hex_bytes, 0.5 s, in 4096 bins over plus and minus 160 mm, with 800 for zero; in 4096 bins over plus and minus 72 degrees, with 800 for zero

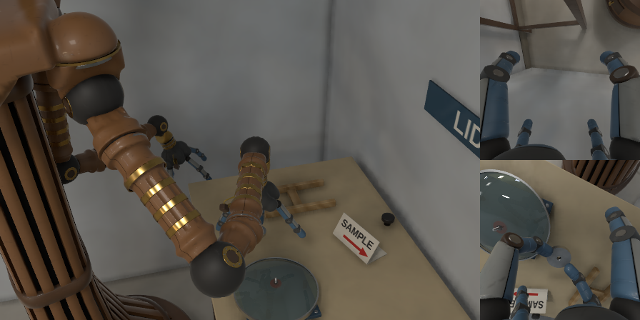R 6 994 1073, 0 100 1, 20 -1 98, 37, tips 0 -31 163, 119 0 176, 0 25 163, -129 0 171. L -271 1209 1654, 33 94 8, -51 25 -82, 195, tips 0 110 179, 110 0 179, 0 -110 179, -110 0 179. Base. Camera 1911, -3 57 82, 100 5 0

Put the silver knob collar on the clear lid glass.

55F30B8338047FE86CE20800800800800800800800800800800800800800800800800800800000800800800800800800800800800800800800800800800
